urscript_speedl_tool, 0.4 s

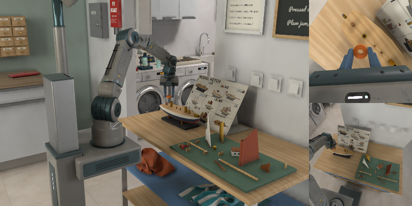R 89 500 1883, 1 98 19, 99 2 -13, 35. Camera 671, 0 28 96, 100 0 0

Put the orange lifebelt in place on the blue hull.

speedl(in_tool([0.112, -0.056, 0.095, -0.01, -0.01, -0.06]), a=5)
rq_move(252)
